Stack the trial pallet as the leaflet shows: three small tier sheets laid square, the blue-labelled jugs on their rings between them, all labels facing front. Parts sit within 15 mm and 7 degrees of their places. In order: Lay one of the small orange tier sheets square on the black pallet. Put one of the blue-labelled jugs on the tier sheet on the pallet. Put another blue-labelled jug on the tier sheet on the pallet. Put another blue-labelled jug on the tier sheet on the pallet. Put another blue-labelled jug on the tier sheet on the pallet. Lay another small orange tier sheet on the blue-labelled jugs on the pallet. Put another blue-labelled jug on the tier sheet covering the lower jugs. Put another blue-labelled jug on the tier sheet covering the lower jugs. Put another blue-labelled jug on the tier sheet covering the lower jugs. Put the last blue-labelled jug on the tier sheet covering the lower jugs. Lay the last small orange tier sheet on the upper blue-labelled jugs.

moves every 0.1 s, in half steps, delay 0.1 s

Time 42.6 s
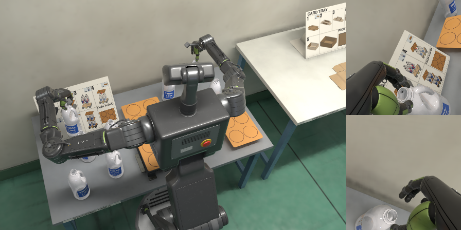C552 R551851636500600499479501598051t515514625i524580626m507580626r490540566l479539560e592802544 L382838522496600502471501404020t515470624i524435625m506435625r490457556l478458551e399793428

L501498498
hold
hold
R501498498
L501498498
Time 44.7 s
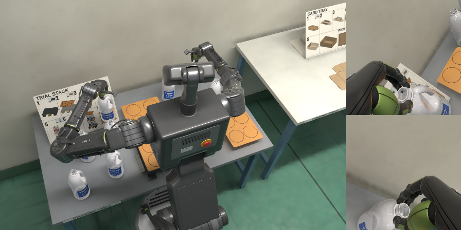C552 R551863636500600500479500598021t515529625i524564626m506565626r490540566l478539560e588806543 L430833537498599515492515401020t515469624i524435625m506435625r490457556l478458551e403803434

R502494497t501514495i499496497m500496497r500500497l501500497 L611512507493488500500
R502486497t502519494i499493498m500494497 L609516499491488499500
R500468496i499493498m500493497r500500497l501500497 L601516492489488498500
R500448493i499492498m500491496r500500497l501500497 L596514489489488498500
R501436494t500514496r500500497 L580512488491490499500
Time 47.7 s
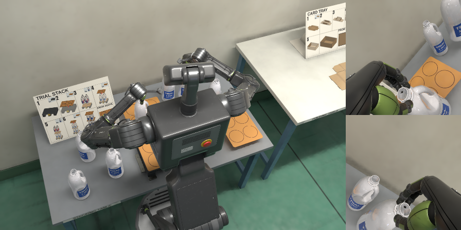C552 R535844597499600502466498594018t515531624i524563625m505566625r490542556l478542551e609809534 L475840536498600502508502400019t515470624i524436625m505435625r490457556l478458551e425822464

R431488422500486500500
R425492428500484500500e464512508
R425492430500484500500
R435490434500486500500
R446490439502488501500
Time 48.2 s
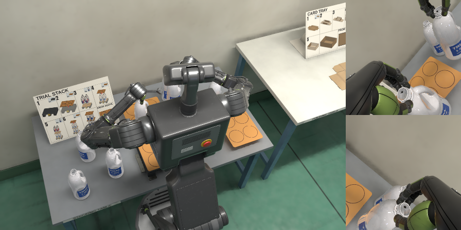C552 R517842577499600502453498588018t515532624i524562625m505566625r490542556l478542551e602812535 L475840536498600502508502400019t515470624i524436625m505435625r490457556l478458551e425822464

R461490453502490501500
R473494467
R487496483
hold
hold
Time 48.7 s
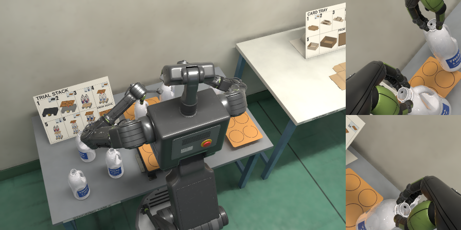C552 R509840569499600503448497586018t515532624i524562625m505566625r490542556l478542551e595815535 L475840536498600502508502400019t515470624i524436625m505435625r490457556l478458551e425822464

hold
Rt499514496m501490496r500501500
L501498498
hold
hold
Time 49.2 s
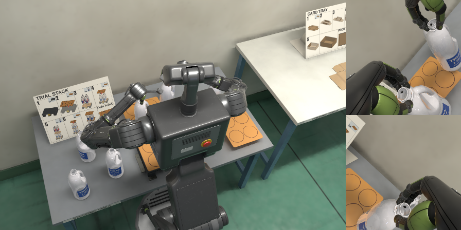C552 R509840569499600503448497586018t514531624i524562625m507566625r490543556l478542551e595815535 L475840536498600502508502400019t515470624i524436625m505435625r490457556l478458551e425822464

L501498498 B497500500
R501498498 B488500500
B475501500
Rt501515495 L504494490500500500500 B462502500
B451503500
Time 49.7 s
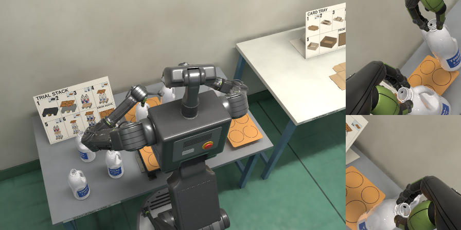C552 R511841563499600502448498586018t514531624i524562625m507566625r490543556l478542551e597815530 L478841530498600501508501400019t515470624i524436625m505435625r490457556l478458551e427822459

B443503500
B438503499
B436502499
B438502500
B442502500
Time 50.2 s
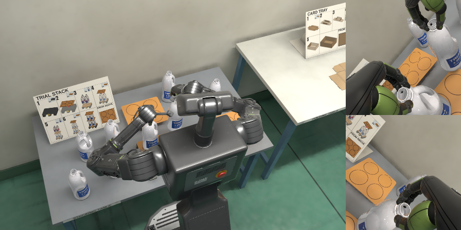C552 R522840532499600503448497586018t514531624i524562625m507566625r490543556l478542551e607815502 L489840499498600501508501400019t515470624i524436625m505435625r490457556l478458551e437822431

B449502500
B458502500
B470502500
Rt502515496 B483501500
hold
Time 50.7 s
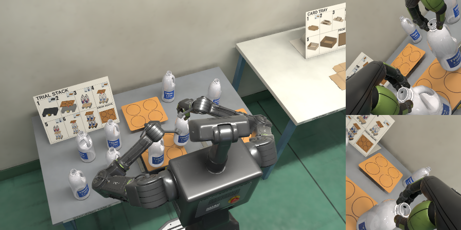C552 R530840510499600503448497586018t514531624i524562625m507566625r490543556l478542551e615815478 L497840477498600502508502400019t515470624i524436625m505435625r490457556l478458551e446822407

L499502506
hold
hold
hold
R502494492
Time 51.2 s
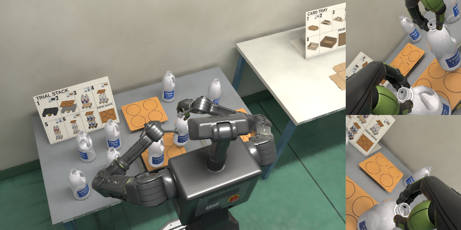C552 R530841511499600503448497586018t515531624i524562625m507566625r490543556l478542551e616815477 L496840478498600501508501400019t515470624i524436625m505435625r490457556l478458551e446822406

hold
hold
hold
hold
L500502507
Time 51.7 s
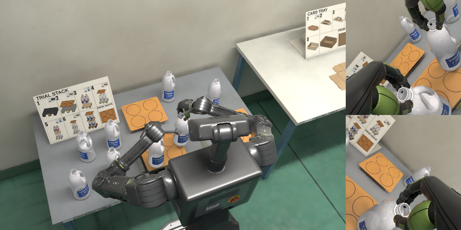C552 R530840511499600503448497586018t515531624i524562625m507566625r490543556l478542551e616815477 L496840478498600501508501400019t515470624i524436625m505435625r490457556l478458551e446822406

L499508516
L499516521502498501500
Rt502515495i499496499m499490495 L497518520
L498518515
L499514509
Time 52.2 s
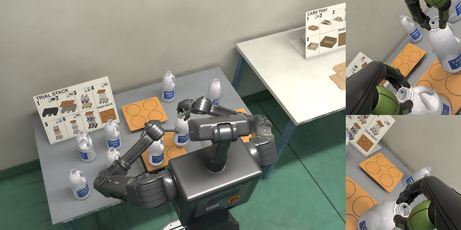C552 R530840511499600503448497586018t516531624i524562625m506565625r490543556l478542551e616815477 L496844482498600502509502400019t515470624i524436625m505435625r490457556l478458551e447823407

L500510504
L501506503
L500506500t499490497i498506498m501505498
Rt499515495m500491497 L499504497
L499502497
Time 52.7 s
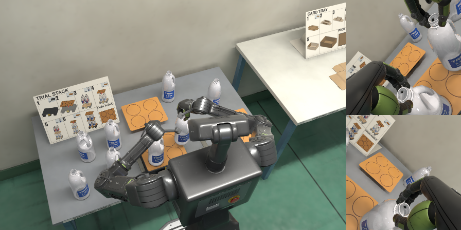C552 R530840510499600503448497586018t517531624i524563625m506565624r490543556l478542551e616815477 L496847484498600502509502400019t515470624i524436625m506435625r490457556l478458551e448824407

Lt501492498i499504499m500504499
L501502498500498500500t501497500i500501500m500502500
Lt501501500i500499500m500499500
Lt500503500i500497500m500497500
Lt500505500i500495500m500495500
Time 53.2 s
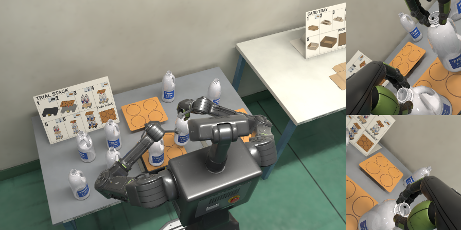C552 R530840510499600503448497586018t516531624i524563625m506565625r490543556l478542551e616815477 L496848484498600502510502401022t514471624i524435625m506434625r490457556l478458551e448824406

Lt500516500i500484500m500485500r500502503l500502504
L499498497t501514500i500487500m500488500r500503504l500501503
Lr500502506l501502506
Ll500501503
Lr500500502l500500503
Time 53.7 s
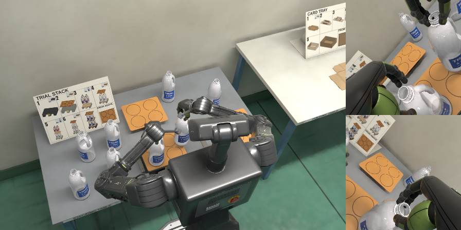C552 R530840510499600503448497586018t516531624i524563625m506565625r490543556l478542551e616815477 L496848484498600502510502400051t515486624i524420625m506420625r490460561l478460555e448824406

L499490497r500500502l500500502
L499480497r500500502
L501460498t500500501
L496446502500502500500r500500502l500500501
Rt498515495m500490496 L470452514500506500500r500500502
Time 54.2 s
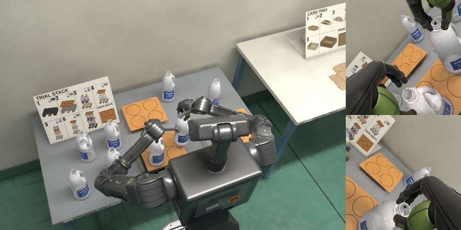C552 R530840510499600503448497586018t516531624i524563625m506565625r490543556l478542551e616815477 L496842484498600502510502400053t515487624i524420625m506420625r490459564l478460558e448823408

L441468527498510499500
L421484536499510497500l501501501
L415494539501508498500
L414504536500508500500
L415508535500508500500
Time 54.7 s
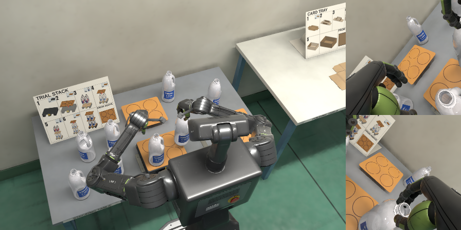C552 R530840511499600503448497586018t515531624i524563625m506566625r490543556l478542551e616815477 L478837493499600501502501400052t515487625i524420625m506420625r490459566l479461559e441816408

L414512536500508500500
L413514538501506498500
L414516541501506498500
L416520545500506500500
L419522547502506501500
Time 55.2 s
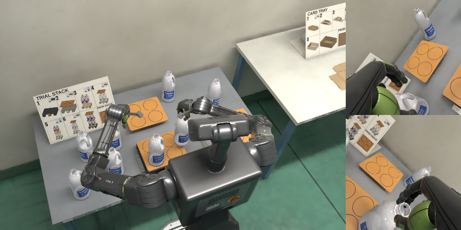C552 R530840510499600503448497586018t515532624i524563625m506566625r490543556l478542551e616815477 L455841504500600500495500400052t515487625i524420625m506420625r490459566l479461559e437811407

L423526544502506501500
L431526540500506500500
L443524535500508500500
Rt501515495 L461524525502508501500
R502496497 L478520517502506501500
